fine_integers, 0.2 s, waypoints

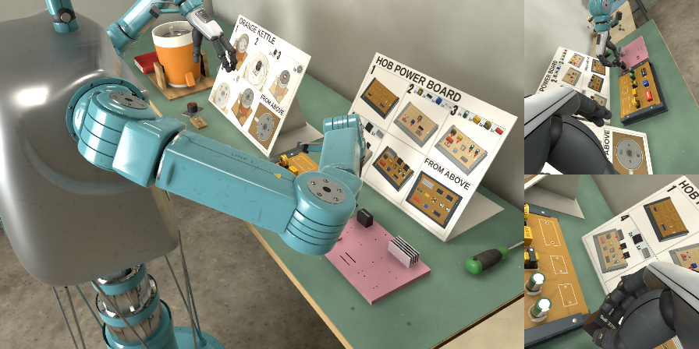R 528 -166 99, -1 0 -100, 82 58 -1, 14, tips 15 33 124, 23 62 125, 6 62 125. L 413 284 262, 0 0 -100, -42 91 0, 96, tips 15 12 123, 21 -106 124, 4 -106 125. Base. Camera -37 -891 808, 35 72 -60, 87 -48 -8
52798,-16646,9935,-14387,-27874,71,1429,1473,3260,12392,2339,6208,12492,575,6172,12510,41284,28435,26244,-6708,30657,2,9600,1517,1197,12310,2118,-10566,12424,411,-10620,12530,0,0,0

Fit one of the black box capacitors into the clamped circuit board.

52588,-10819,9935,-21360,-23068,-105,10,1624,5462,11593,2190,5234,12136,534,4982,12008,41224,28410,26178,-6777,30654,-2,9600,1517,1197,12310,2120,-10566,12424,411,-10620,12530,16,54,-2
